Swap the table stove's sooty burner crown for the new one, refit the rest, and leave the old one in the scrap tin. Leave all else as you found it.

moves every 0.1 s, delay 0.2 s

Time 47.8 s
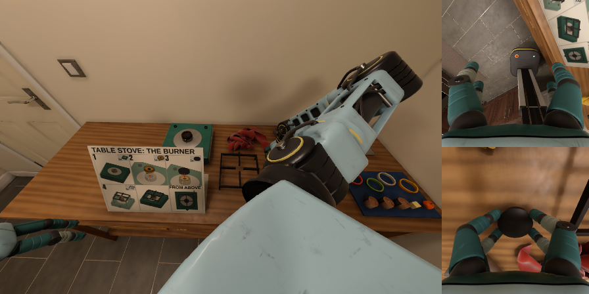C551 R569660362499600499400499505043t519470631i519530631m481530631r481470631e582539325 L412589253500600501562500579112t519566631i519434631m481434631r481566631e392565186 E448550

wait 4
R500499499
hold
hold
R499499499
R499500499
R500501499
R500502499
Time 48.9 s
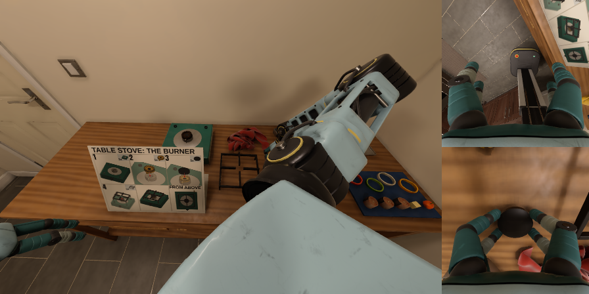C551 R569661363500600499400500505043t519470631i519530631m481530631r481470631e581540326 L412589253500600501562500579112t519566631i519434631m481434631r481566631e392565186 E448550

R501502499
R500502499
hold
R500502499
R500502499
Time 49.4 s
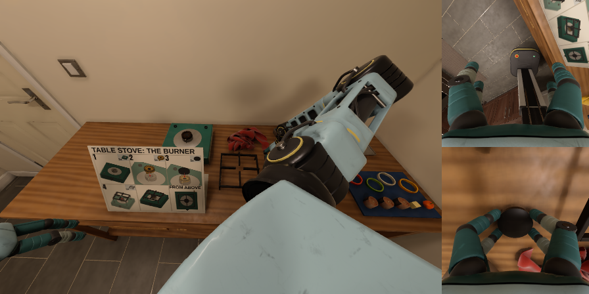C551 R569662363500600499400500505043t519470631i519530631m481530631r481470631e581541327 L412589253500600501562500579112t519566631i519434631m481434631r481566631e392565186 E448550

R500502498
R500502498
R501502498
R501502499
R500502499
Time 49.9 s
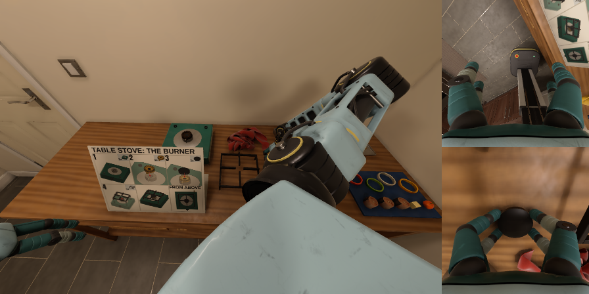C551 R569663363500600499400500505043t519470631i519530631m481530631r481470631e580542327 L412589253500600501562500579112t519566631i519434631m481434631r481566631e392565186 E448550

R500502499
R500502498
hold
R500499499
hold
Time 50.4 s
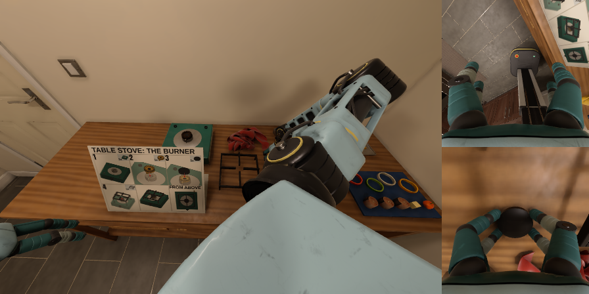C551 R569665363500600499400500505043t519470631i519529631m481530631r481470631e580543328 L412589253500600501562500579112t519566631i519434631m481434631r481566631e392565186 E448550

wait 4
Rt500504499i501494499m501493498r501508498
R500499498t500502500i500497500m500497500r500503500
Rt500499500i500501500m500501500r500499500
Rt500497500i500503500m500503500r500497500
Rt500495500i500505500m500505500r500495500
